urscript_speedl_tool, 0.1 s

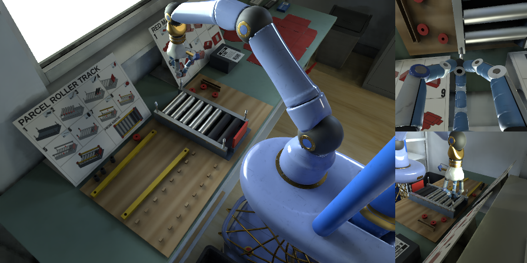R -70 739 886, 2 100 0, -94 2 -34, 12, tips 0 -16 146, 11 6 146, -12 6 145. Base. Camera 900, 0 79 61, 100 0 0

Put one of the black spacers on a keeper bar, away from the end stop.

speedl(in_tool([0.000, 0.011, 0.032, 0.00, 0.00, 0.00]), a=5)
rq_move(255)
set_thumb([0.000, 0.000, 0.000])
set_index([0.000, 0.000, 0.000])
set_middle([0.000, 0.000, 0.000])
set_base([0.000, 0.000, 0.00])
